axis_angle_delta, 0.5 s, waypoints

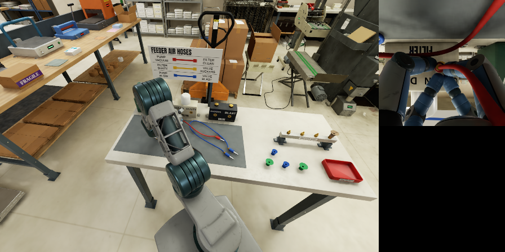R 695 -133 61, 70 -54 -46, 69 36 63, 17, tips 0 -24 158, 15 0 154, 0 12 153, -7 0 151. Base. Head -27 46. Camera 11 127 706, 62 -31 -72, -45 -89 0

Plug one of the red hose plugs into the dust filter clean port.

position: 0.8 -0.5 0.0; rotation: -0.41 -0.91 -0.09 0.2; gripper: 0.1; thumb: 0.0 2.8 -1.5; index: -2.9 0.0 -2.0; middle: 0.0 -2.4 -1.7; ring: 2.1 0.0 -1.5
base: 0.0 0.0 0.0
